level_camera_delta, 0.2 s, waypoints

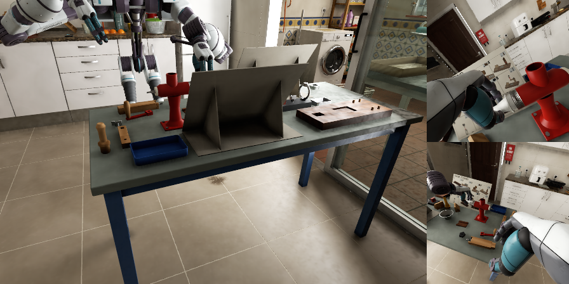R -482 147 1220, 29 94 20, 38 8 -92, 46, tips 22 25 153, 34 91 155, 9 91 155. L -32 292 1027, 7 96 -26, -41 26 87, 16, tips 21 -38 153, 33 -76 154, 9 -74 154. Base. Camera 1230, 1 47 88, 100 -1 0

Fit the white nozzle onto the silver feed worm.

R500500500500500500501t500500500i500500500m500500500 L495498497500500500485t504469488i498516494m498516492 B500500500
